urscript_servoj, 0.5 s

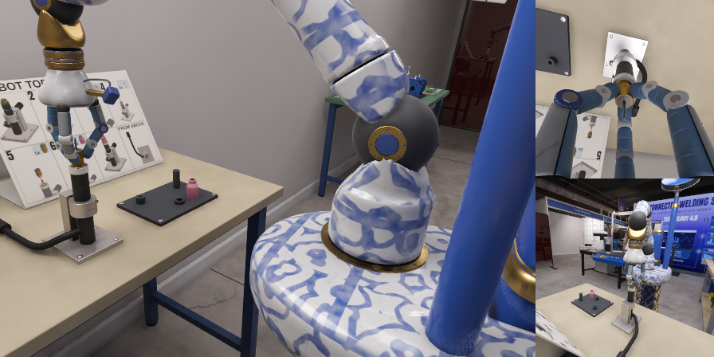R joints -1 37 15 80 -10 64 -49, 586 100 198, 0 0 -100, 39 92 0, 15, tips 0 -16 146, 13 7 146, -13 8 146. Torso joints 531. Camera -16 543 450, 40 -83 -38, -88 -46 7
servoj([-0.0165, 0.6481, 0.2652, 1.3977, -0.1800, 1.1168, -0.8632])
rq_move(228)
set_thumb([0.000, -0.016, 0.146])
set_index([0.013, 0.007, 0.146])
set_middle([-0.013, 0.008, 0.146])
set_torso([0.531])

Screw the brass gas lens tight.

servoj([-0.1677, 0.6352, 0.0305, 1.3972, -0.0232, 1.1091, 0.0985])
rq_move(254)
set_thumb([0.000, -0.009, 0.143])
set_index([0.001, 0.001, 0.140])
set_middle([-0.003, 0.001, 0.141])
